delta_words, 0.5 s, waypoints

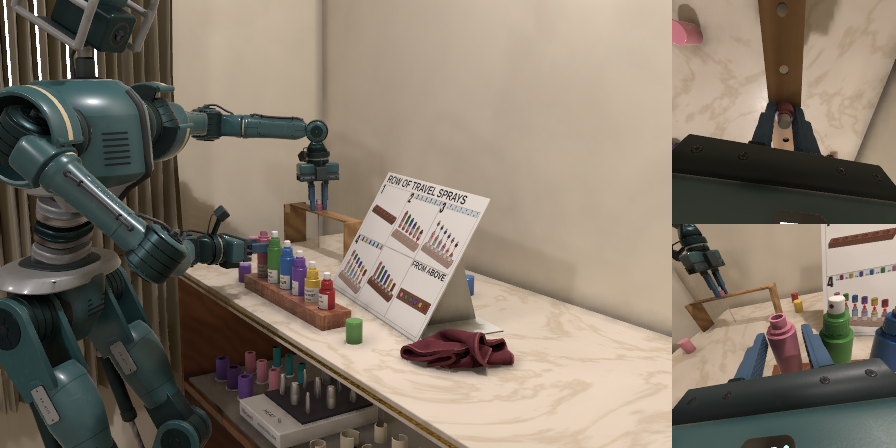R -162 391 1702, 77 8 63, 64 0 -77, 45. L -49 367 2081, 2 100 -1, 96 -1 29, 22. Base. Camera 497, 0 20 98, 100 0 0

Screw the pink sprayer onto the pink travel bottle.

R down 1 tipaway 0 close 44 L right 1 down 1 tipright 1 close 22 B500500500
